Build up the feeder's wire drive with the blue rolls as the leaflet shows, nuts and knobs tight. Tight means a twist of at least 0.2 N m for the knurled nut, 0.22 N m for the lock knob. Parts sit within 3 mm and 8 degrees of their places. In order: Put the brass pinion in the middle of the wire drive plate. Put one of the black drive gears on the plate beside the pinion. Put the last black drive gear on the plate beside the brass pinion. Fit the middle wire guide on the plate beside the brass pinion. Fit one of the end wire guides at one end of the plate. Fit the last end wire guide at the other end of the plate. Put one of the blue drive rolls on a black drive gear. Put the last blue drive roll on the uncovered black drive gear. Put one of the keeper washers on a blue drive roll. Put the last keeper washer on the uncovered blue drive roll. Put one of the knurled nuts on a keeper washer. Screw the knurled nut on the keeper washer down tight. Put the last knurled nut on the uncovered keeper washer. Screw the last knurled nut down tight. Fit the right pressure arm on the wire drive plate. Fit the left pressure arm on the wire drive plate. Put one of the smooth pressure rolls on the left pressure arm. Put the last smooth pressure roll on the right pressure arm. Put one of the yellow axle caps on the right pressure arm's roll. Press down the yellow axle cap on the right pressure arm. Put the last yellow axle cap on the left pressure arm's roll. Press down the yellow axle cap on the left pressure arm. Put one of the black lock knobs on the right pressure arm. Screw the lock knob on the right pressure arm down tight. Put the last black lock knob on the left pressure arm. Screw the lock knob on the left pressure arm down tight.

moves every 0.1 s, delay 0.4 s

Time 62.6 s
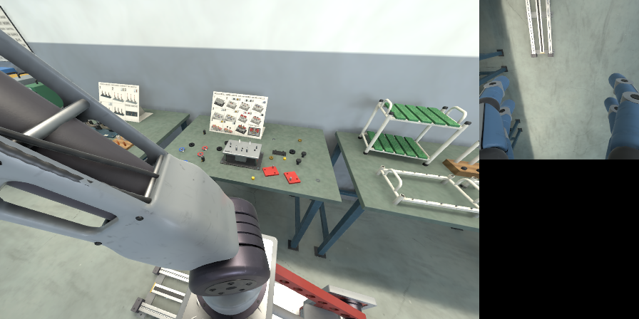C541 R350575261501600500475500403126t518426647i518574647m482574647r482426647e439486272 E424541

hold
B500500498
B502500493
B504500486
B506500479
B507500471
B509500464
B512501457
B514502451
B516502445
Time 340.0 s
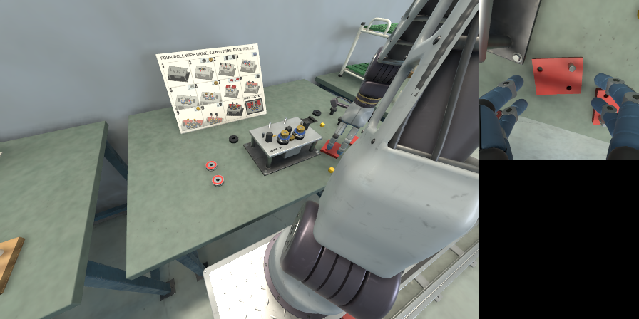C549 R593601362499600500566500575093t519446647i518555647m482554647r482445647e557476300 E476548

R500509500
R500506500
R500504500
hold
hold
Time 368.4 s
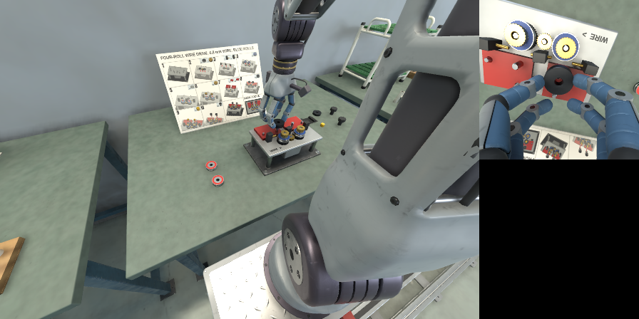C549 R529579365501600500423501436034t518475647i518525647m482518645r482483645e535470283 E476548

R502511501500512500500t500503499i500495499
R502510501500512500500i500496499m500502500r500498500
R501507500500510500500
R501506501
R500503500t500504499i500493499m500498500r500502500
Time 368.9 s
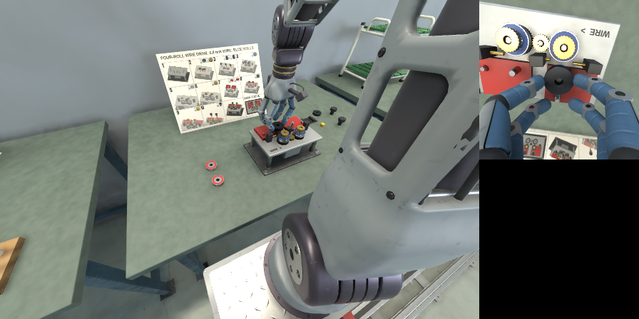C549 R530582365501600500417501445035t518475647i518526647m482521646r482481646e535470285 E476548

Rt500506499i500491498m500496499r500504499
Ri500490498m500496499r500504499
Ri500492498r500502499
Rt500505498i500494498m500501500r500499500
Rt500503499i500496499
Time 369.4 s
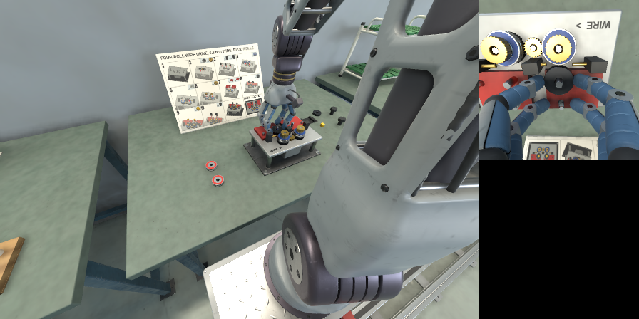C549 R530586365501600499409500458035t518474647i518526647m482523646r482479646e535470288 E476548

Rt500501500i500498500m500501500r500499500
Rt500500501i500499500
Rt500499500i500501500
Rm500501500r500499500
Rt500499499i500501500
Rt500497500i500503500m500504500r500497500
Rt500494500i500506500m500508501r500491501
Rt500494500i500506500m500511501r500488501
Ri500504499r500490501
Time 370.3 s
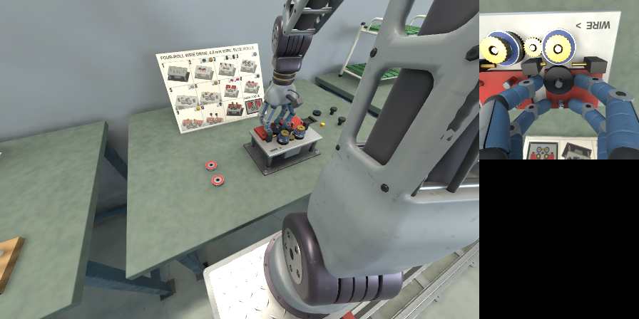C549 R530586365501600499409500458038t518473647i518527647m482521645r482480645e535470288 E476548

Rr500494500
Rm500503500r500497500
hold
hold
R500499500
hold
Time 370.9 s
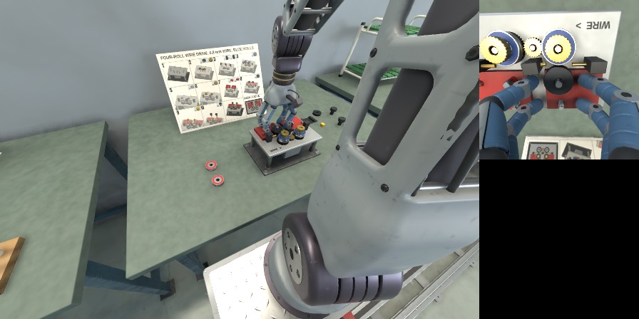C549 R530586365501600499409500458051t518466647i518533647m482531646r482469646e535470288 E476548

R500497500
R500491500
R501484501
R507480506500502500500
R515481512500505500500
R528486524500514500500
